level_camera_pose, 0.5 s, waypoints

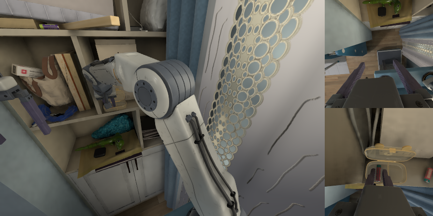R -270 298 522, -21 82 54, 93 0 36, 20. L -350 206 213, 0 100 0, 93 0 37, 80. Camera 324, 0 52 86, 100 0 0
R433574380479582554593500536020 L413551303500600500593500537080

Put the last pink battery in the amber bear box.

R439565381486582556597500524020
